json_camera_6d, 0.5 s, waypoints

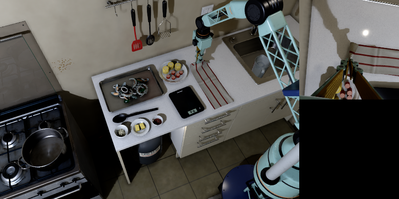R 352 -285 1846, 5 57 82, 36 76 -54, 3. Base. Camera 1537, -3 -55 -84
{"arm": {"position": [0.352, -0.285, 1.846], "rotation": [0.932, -0.320, 0.168, 0.358, 0.760, -0.542], "gripper": 0.003}, "base": [0.000, 0.000, 0.000]}

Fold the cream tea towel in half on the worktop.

{"arm": {"position": [0.341, -0.288, 1.906], "rotation": [0.933, -0.319, 0.170, 0.359, 0.774, -0.521], "gripper": 0.006}, "base": [0.000, 0.000, 0.000]}
